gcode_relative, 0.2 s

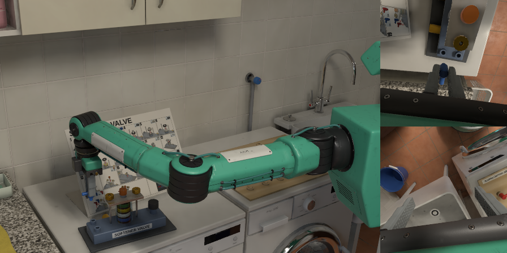R 460 -332 216, 0 0 -100, 0 100 0, 110. L 262 860 163, 1 -1 -100, -97 -23 -1, 16. Base. Camera -1030 911 869, 90 -25 -37, -26 -97 2

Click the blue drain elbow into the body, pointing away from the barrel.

T1 G91 G1 X-0.1 Y0.3 Z0.1
T2 G91 G1 X-0.7 Y2.1 Z-33.7 A-0.1 B-0.1 C-0.2 S7.3
